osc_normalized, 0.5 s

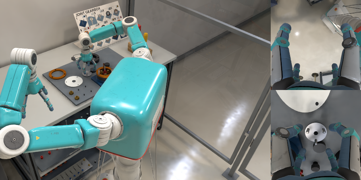R 448 -385 914, 0 0 -100, 22 -98 0, 78, tips 0 -45 123, 46 0 123, 0 46 123, -45 0 123. L 322 270 1205, 0 0 -100, 0 -100 0, 126, tips 0 73 123, 73 0 123, 0 -73 123, -73 0 123. Base. Camera -266 888 1947, 21 -74 -64, -94 -33 6

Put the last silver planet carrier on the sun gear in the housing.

[0.000, -0.013, -0.138, 0.000, 0.000, 0.000, -0.10, 0.000, 0.031, -0.007, -0.039, 0.000, -0.008, 0.000, -0.046, -0.006, 0.044, 0.000, -0.006, 0.000, 0.000, 0.000, 0.000, 0.000, 0.000, -1.00, 0.000, 0.000, 0.000, 0.000, 0.000, 0.000, 0.000, 0.000, 0.000, 0.000, 0.000, 0.000, 0.000, 0.000, 0.000]
